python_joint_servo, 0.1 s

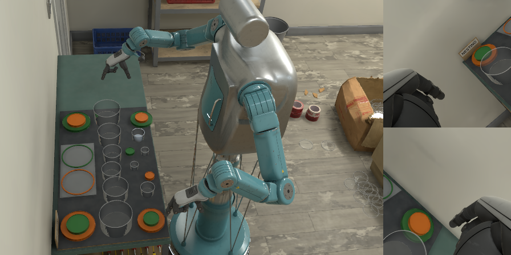R joints 25 45 -19 115 35 -83 30, 475 -309 261, 0 0 -100, 100 0 0, 71, tips 15 -12 123, 15 104 124, 6 44 75. L joints -17 37 45 130 56 -92 -3, 307 461 289, 0 0 -100, -100 0 0, 72, tips 15 12 123, 15 -105 124, 6 -44 74. Torso joints 494. Base. Camera 565 1296 1515, -20 -69 -69, -98 19 10
right.servo_j([0.434, 0.786, -0.325, 1.999, 0.619, -1.453, 0.526])
right.gripper.move(0.071)
right.move_thumb(0.015, -0.012, 0.123)
right.move_index(0.015, 0.104, 0.124)
right.move_middle(0.006, 0.044, 0.075)
left.servo_j([-0.292, 0.649, 0.791, 2.266, 0.975, -1.607, -0.048])
left.gripper.move(0.072)
left.move_thumb(0.015, 0.012, 0.123)
left.move_index(0.015, -0.105, 0.124)
left.move_middle(0.006, -0.044, 0.074)
torso.move(0.494)
base.move(0.000, 0.000, 0.000)

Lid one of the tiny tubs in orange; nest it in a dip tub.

right.servo_j([0.449, 0.775, -0.341, 2.026, 0.622, -1.477, 0.529])
right.gripper.move(0.055)
right.move_thumb(0.015, -0.001, 0.124)
right.move_index(0.015, 0.088, 0.125)
left.servo_j([-0.274, 0.671, 0.777, 2.274, 0.994, -1.622, -0.037])
left.move_index(0.015, -0.106, 0.124)
